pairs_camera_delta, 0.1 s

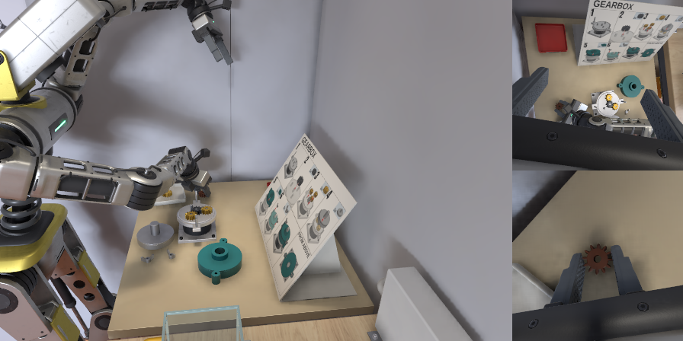R -188 75 1299, 22 56 80, 89 22 -40, 32. L -97 -334 1102, 48 87 9, -18 20 -96, 110. Base. Camera 655, 3 -90 -43

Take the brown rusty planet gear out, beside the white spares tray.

R: position x=+0 y=+2 z=+0 rotation rx=-0.1 ry=-0.1 rz=-0.1 grip=-32 | L: position x=+0 y=+0 z=+0 | base forward=+0 left=+0 turn_left=+0.0
